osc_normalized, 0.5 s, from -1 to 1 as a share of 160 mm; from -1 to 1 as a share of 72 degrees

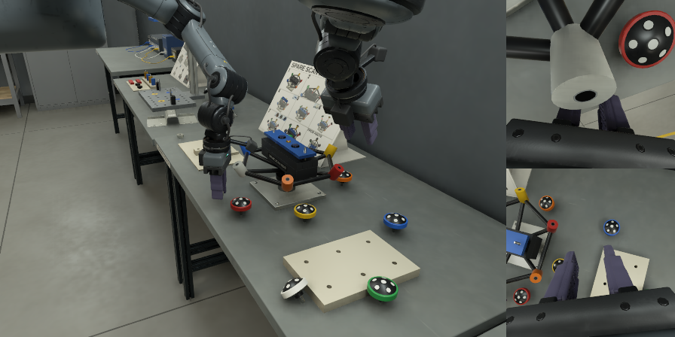R 530 -186 266, 51 26 -82, 45 -89 0, 36. L 321 100 37, 0 0 -100, -56 -83 0, 25. Base. Camera 53 -768 531, 35 83 -43, 92 -39 0

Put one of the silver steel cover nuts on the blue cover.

[0.000, 0.000, 0.000, 0.000, 0.000, 0.000, 0.23, 0.004, -0.001, 0.139, 0.000, 0.000, 0.000, 1.00, 0.000, 0.000, 0.000]
